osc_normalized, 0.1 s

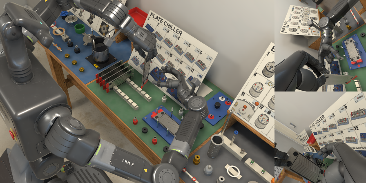R 505 -111 216, -46 89 -8, 89 45 -12, 77, tips 15 1 124, 24 92 126, 6 93 125, -10 40 66, -21 39 60. L 473 -59 304, 27 13 -95, -42 91 1, 0, tips 15 -39 124, 24 -54 125, 7 -54 125, -10 -43 56, -22 -42 51. Base. Camera -105 -747 1103, 41 53 -75, 79 -61 0

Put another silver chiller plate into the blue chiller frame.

[-0.016, 0.044, 0.006, 0.019, -0.001, 0.002, -0.61, 0.000, 0.000, 0.000, 0.000, 0.000, 0.000, 0.000, 0.000, 0.000, 0.000, 0.000, 0.000, 0.000, 0.000, 0.000, 0.002, -0.009, 0.002, 0.007, -0.006, 0.018, 1.00, 0.000, 0.000, 0.000, 0.000, 0.000, 0.000, 0.000, 0.000, 0.000, 0.000, 0.000, 0.000, 0.000, 0.000, 0.000, 0.000, 0.000, 0.000]
